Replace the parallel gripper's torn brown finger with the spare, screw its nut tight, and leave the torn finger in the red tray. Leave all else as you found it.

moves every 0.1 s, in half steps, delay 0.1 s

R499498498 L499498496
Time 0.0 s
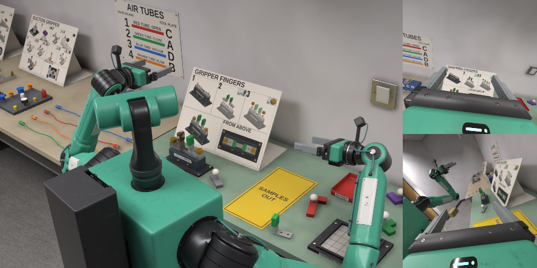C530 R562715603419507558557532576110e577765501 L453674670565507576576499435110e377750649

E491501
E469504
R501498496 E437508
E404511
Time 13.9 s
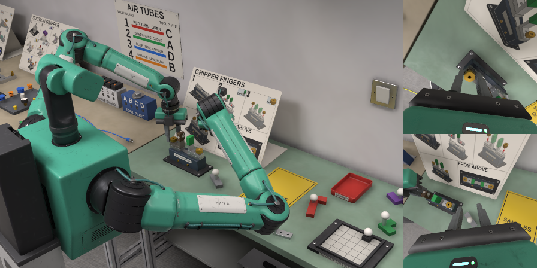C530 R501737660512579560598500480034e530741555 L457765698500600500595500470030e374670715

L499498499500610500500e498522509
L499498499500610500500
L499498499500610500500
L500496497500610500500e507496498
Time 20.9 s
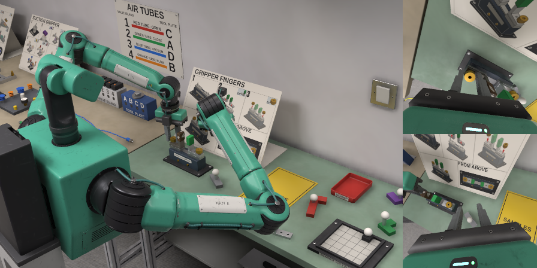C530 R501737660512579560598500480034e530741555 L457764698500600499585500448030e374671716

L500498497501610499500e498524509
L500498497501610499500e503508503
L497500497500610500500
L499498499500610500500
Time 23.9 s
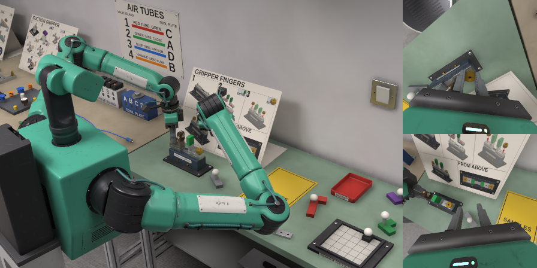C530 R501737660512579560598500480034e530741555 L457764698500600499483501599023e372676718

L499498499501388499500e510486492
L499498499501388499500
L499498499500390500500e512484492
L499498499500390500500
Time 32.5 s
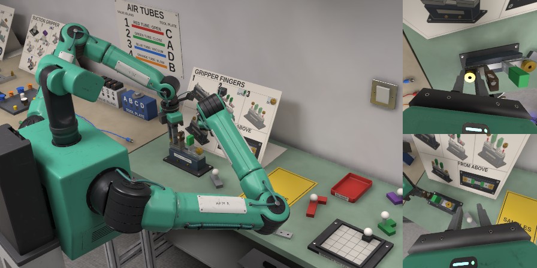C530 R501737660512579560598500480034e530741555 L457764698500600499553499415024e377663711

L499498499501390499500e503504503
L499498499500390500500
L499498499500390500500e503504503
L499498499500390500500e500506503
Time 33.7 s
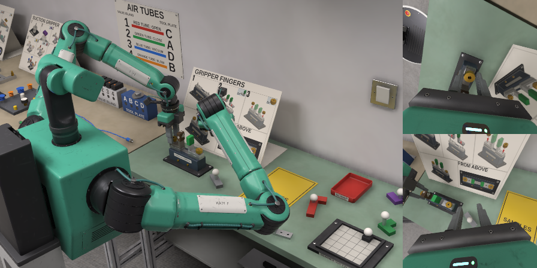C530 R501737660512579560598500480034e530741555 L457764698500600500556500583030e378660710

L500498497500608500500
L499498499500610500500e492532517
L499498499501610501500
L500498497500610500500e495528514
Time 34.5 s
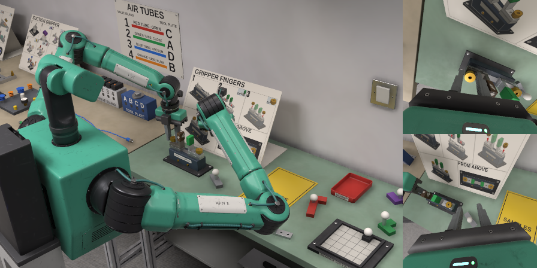C530 R501737660512579560598500480034e530741555 L457764698500600499580500440030e374670715

L500498497500612500500e496522510
L500498497500612500500
L497500497500610500500e503500500
L499498499500610500500
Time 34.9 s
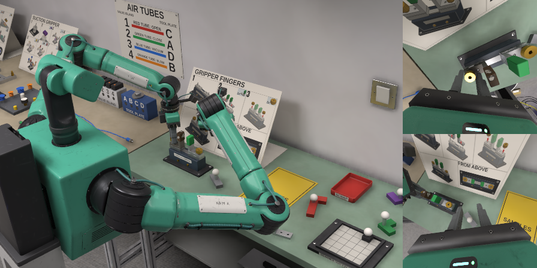C530 R501737660512579560598500480034e530741555 L457764698499600499510499400030e373674717

L500496497500610500500
L500498497500610500500
L499498499500610500500e504496498
L499498499500610500500
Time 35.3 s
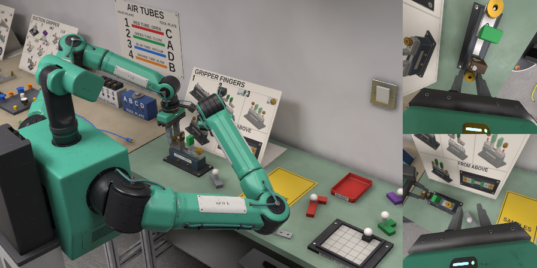C530 R501737660512579560598500480034e530741555 L457764698500600500433500425030e373674717

L500498497500612500500
L499500499500610500500e504506501
L499498499500610500500e506496497
L499496499500610500500
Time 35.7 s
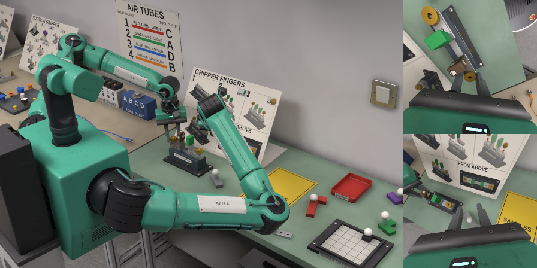C530 R501737660512579560598500480034e530741555 L457764698500600500400500498030e372674717

L500498497500610500500
L499498499500610500500e507498498
L499498499501612501500
L500496497501612501500
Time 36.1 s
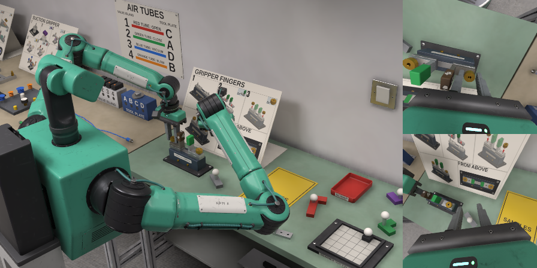C530 R501737660512579560598500480034e530741555 L457764698500600500431500573030e372674717

L498500496500610500500
L499498499500602500500
L499498499500564500500
L500498497500524500500
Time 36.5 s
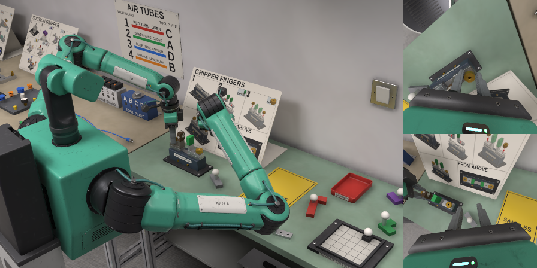C530 R501737660512579560598500480034e530741555 L457764698500600500501500600030e372675718

hold
L500498497500500500470
hold
hold
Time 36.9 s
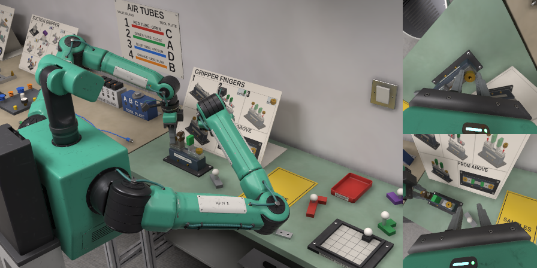C530 R501737660512579560598500480034e530741555 L457764698500600499506501600024e372676718

L499498499
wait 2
L499498499500454500500e506502500
L499498499500408500500
L499498499501390499500e510486492
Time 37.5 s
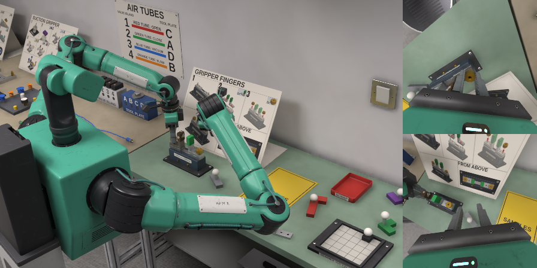C530 R501737660512579560598500480034e530741555 L457764698500600499482501598024e372676718

L499498499500390500500
L499498499500390500500e512486492
L499498499500388500500
L499498499500388500500e511482491
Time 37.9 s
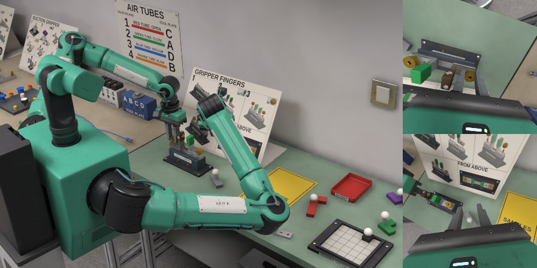C530 R501737660512579560598500480034e530741555 L457764698500600500416500554024e373672716

L499498499500390500500
L499498499500390500500e512482490
L497498500500390500500
L497498500500388500500
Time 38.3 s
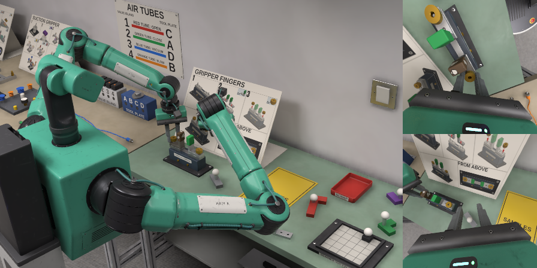C530 R501737660512579560598500480034e530741555 L457764698500600499403500474024e375667714

L497498500500388500500e515478487
L497496500500390500500e507494495
L497496500500390500500e504504501
L497496500500390500500e507500498
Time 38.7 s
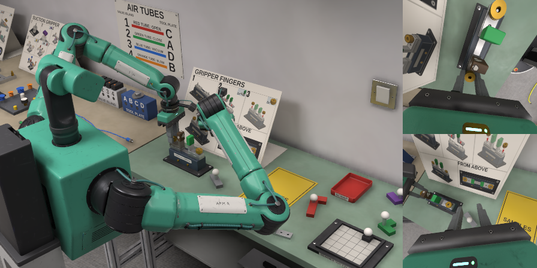C530 R501737660512579560598500480034e530741555 L457764698500600499454499411024e376663711

L499496499500390500500e503506503
L499496499500388500500e506502500
L499496499500388500500e503506503
L499496499500390500500e506502500
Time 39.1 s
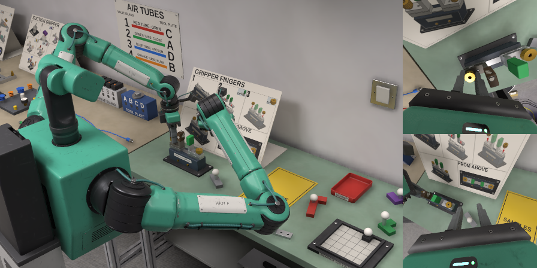C530 R501737660512579560598500480034e530741555 L457764698500600499534499406024e376662711

L499496499500390500500e501504501
L499496499500390500500e501504501
L499496499500388500500e503500500
L499496499500390500500e503504503
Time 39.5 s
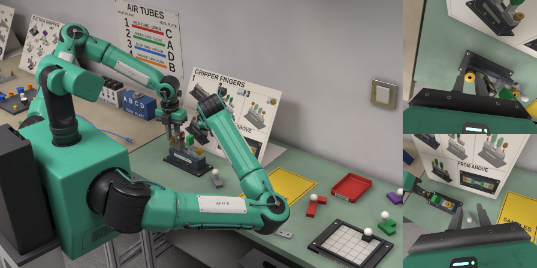C530 R501737660512579560598500480034e530741555 L457764698500600499592500462024e376663711

L499496499500390500500e504498498
L499496499500388500500e501504501
L499496499501388499500e503502500
L499496499501390499500
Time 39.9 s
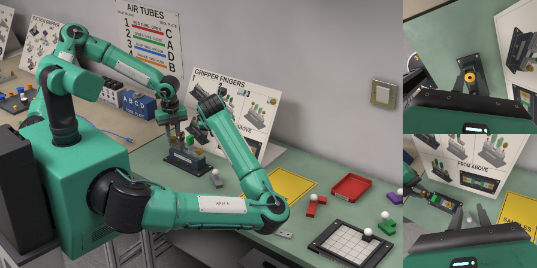C530 R501737660512579560598500480034e530741555 L457764698500600499591500543024e376663711

L499496499500398500500e516478485
L499494499500436500500
L499492499500476500500
hold
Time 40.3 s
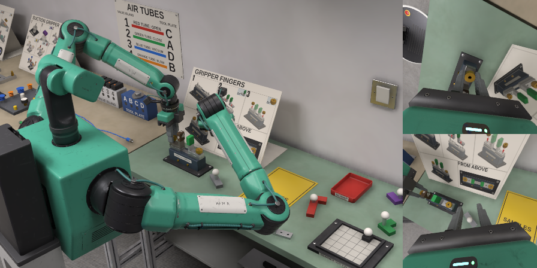C530 R501737660512579560598500480034e530741555 L457763698500600500551500586024e377659709

hold
hold
L499482499
L499462499
L494438500
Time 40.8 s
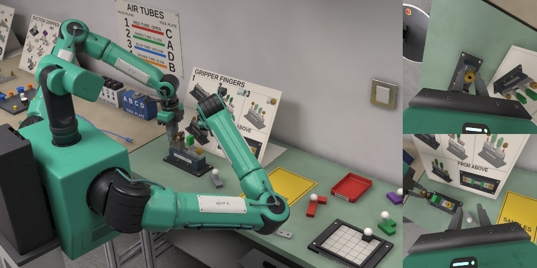C530 R501737660512579560598500480034e530741555 L457762698500600500551500586024e377658709

R493498502500502500500 L487424505503502500500e466480493
R466500520500516500500 L474436520513508495500
R437502543499530499500 L456460536522514490500e434494504
R419502553499536499500e465474601 L444478549529516489500e417512514
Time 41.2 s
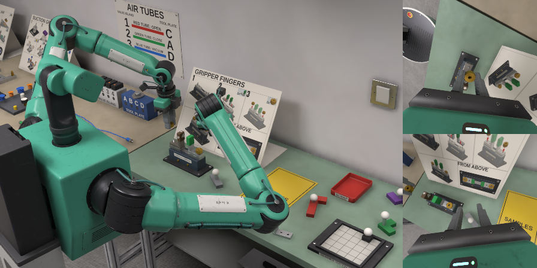C530 R499738662515579560597501475034e529741559 L454748700502600504553496585024e369653707

R416500553500538500500e472444596 L439484555531518487500e414516511
R420500552501538499500e473416592 L440484554531518487500e411514503
R423500549501536499500e466404591 L441482549533518487500e409516498
R423504546500536500500e453404590 L441482549533518487500
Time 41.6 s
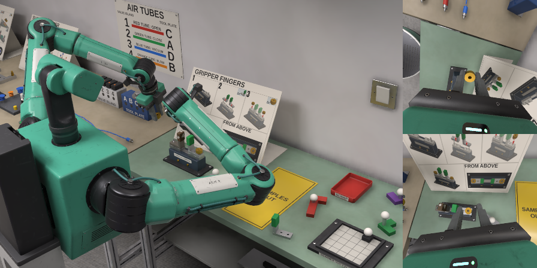C530 R479738675533579552585499447034e520724585 L441744713515595527563470572024e343657708

R424506547499534501500e444406585 L441482549531518487500
R433514547501522501500 L441482549531516487500
R447520541e454478547 L445484545529514489500
R471516523 L469488525520510493500e442542498
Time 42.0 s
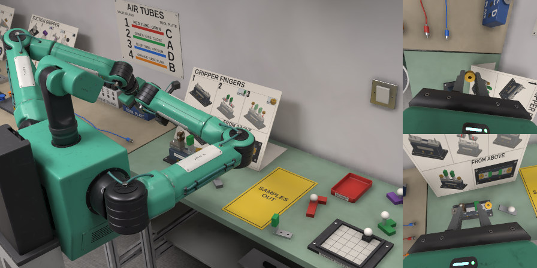C530 R464741686543579544572499431034e508712600 L428741724529585545567448554024e321668707

L490494505e482522499
hold
R503494497500500500500
hold
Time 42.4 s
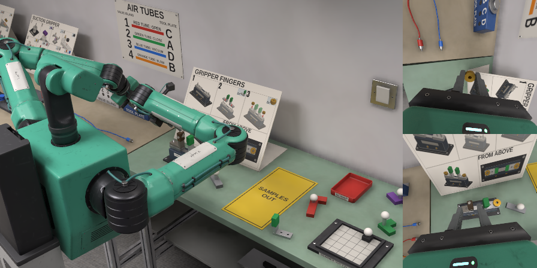C530 R462743688542579544572500431034e507712601 L426740726532581548568444548024e318670707

hold
hold
hold
hold
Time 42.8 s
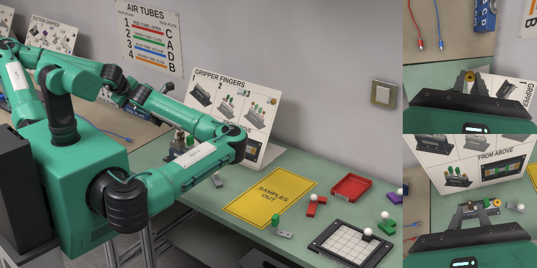C530 R462743688543579544572499431034e507712602 L425740726532581548568444548024e318671707

hold
hold
hold
R507522504500498500500
R515546511
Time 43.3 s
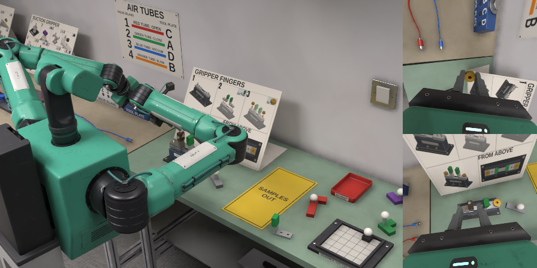C530 R462743688542579544573500431034e507712601 L425740726532581548568444548024e318671707

R518550513
R513540512
R510530509
R507526507
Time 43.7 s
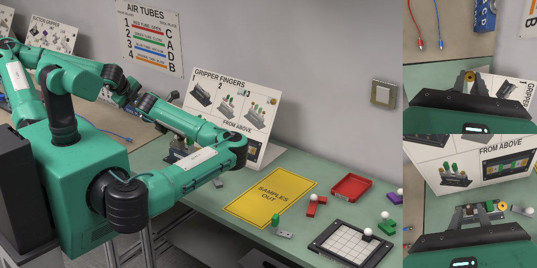C530 R465753691542579544573499432034e508717601 L426740726532581548568445548024e318671707

R506516503
hold
hold
R500496497500498500466
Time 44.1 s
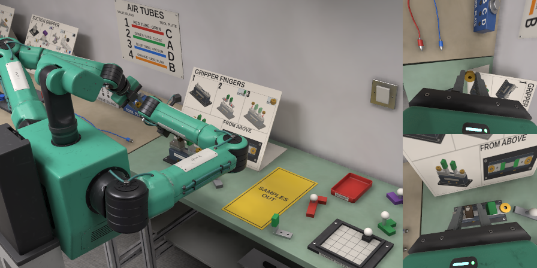C530 R466757692542579544573499432034e508719600 L425740726532581548568445548024e318671707

hold
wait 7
R501498496
hold
hold
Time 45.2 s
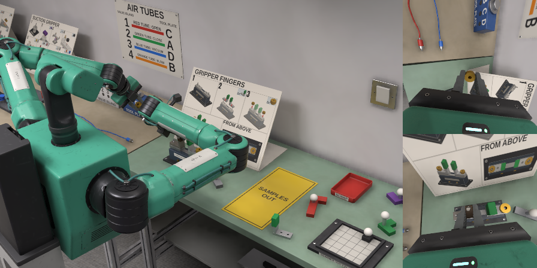C530 R466756692541579545574500432015e508719600 L425740726532581548568445548024e318671707

R501484496
R501466496
R501448496
R503436494500502500500
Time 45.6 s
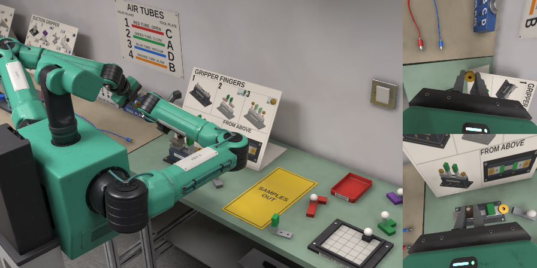C530 R466752692541579545574500432015e508717600 L425740726532581548568445548024e318671707

R514422491500504500500
R529414483500506500500
R557430471500512500500
R582456461500518500500
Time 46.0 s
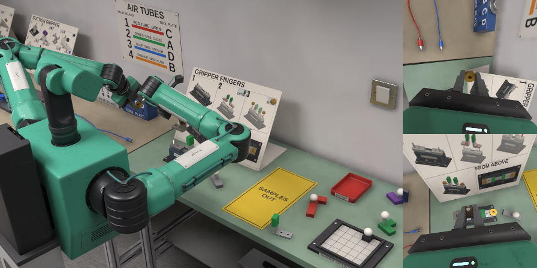C530 R471736690543579543571499430015e509709599 L425740726532581548568444548024e318671707

R596480455501520501500
R600494453501520499500
R597502453501520499500
R596502455500520500500
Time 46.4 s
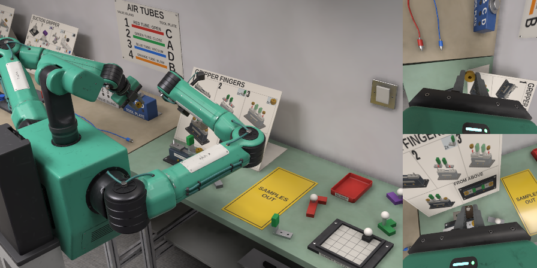C530 R492733681549579537560500420015e519707589 L426740726532581548568445548024e318671707

R597504453500518500500
R597506453500518500500
R597508453500520500500
R596508455500520500500
